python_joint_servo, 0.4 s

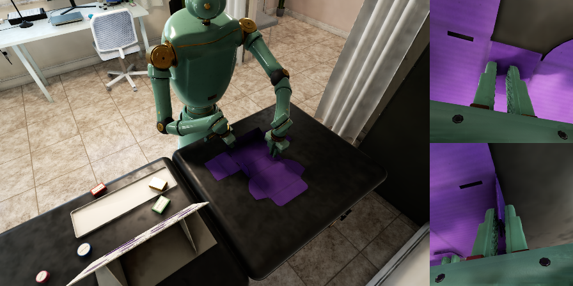R joints 35 18 -32 110 88 -125 0, 455 -79 707, 1 37 -93, -100 1 -1, 10. L joints 77 8 -74 56 93 -102 -11, 608 71 685, -1 0 -100, 100 3 -1, 14. Torso joints 198. Base. Camera 1068 -557 1578, -57 35 -74, 54 84 -2
right.servo_j([0.608, 0.305, -0.562, 1.915, 1.535, -2.175, -0.008])
right.gripper.move(0.010)
left.servo_j([1.350, 0.138, -1.290, 0.977, 1.617, -1.775, -0.197])
left.gripper.move(0.014)
torso.move(0.198)
base.move(0.000, 0.000, 0.000)

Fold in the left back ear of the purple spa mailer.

right.servo_j([0.733, 0.215, -0.674, 1.767, 1.496, -2.248, 0.076])
right.gripper.move(0.073)
left.servo_j([1.342, 0.127, -1.292, 0.952, 1.604, -1.754, -0.217])
torso.move(0.197)
